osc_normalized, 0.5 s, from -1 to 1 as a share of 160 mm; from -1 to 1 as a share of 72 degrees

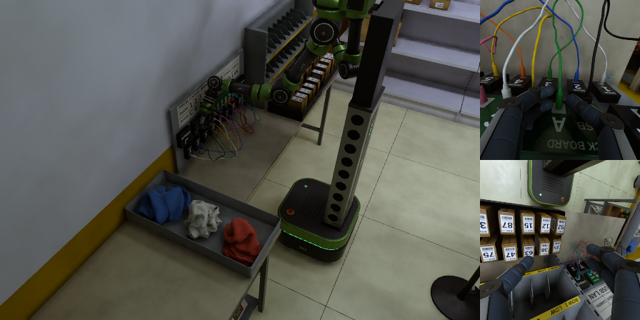R 301 -322 364, 10 47 -88, -24 87 43, 80, tips 0 -49 146, 12 48 147, -12 48 147. L 600 389 205, 12 0 -99, 0 100 0, 18, tips 0 18 146, 12 -17 147, -12 -17 146. Base. Camera -375 1806 1490, 35 -65 -67, -88 -48 1

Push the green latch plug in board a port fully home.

[0.000, 0.000, 0.000, 0.000, 0.000, 0.000, -0.27, 0.000, 0.000, 0.000, 0.000, 0.000, 0.000, 0.000, 0.000, 0.000, 0.003, 0.001, -0.024, 0.000, 0.000, 0.000, 0.73, 0.000, -0.016, 0.000, 0.000, 0.017, 0.001, 0.000, 0.017, 0.000, 0.000, 0.000, 0.000]
